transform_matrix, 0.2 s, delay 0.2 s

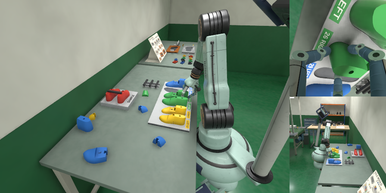R -118 -365 40, 20 -13 -97, 80 -55 24, 42, tips 0 -24 145, 27 16 146, -27 16 146. Base. Camera 425 396 598, -25 -81 -54, -95 30 -1
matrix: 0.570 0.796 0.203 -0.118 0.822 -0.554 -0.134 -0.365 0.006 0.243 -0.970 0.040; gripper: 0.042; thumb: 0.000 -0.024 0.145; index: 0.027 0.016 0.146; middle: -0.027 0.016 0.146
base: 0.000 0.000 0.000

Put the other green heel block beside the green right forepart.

matrix: 0.570 0.796 0.204 -0.118 0.821 -0.554 -0.135 -0.365 0.006 0.244 -0.970 0.037; gripper: 0.043; thumb: 0.000 -0.026 0.145; index: 0.028 0.017 0.146; middle: -0.029 0.017 0.146
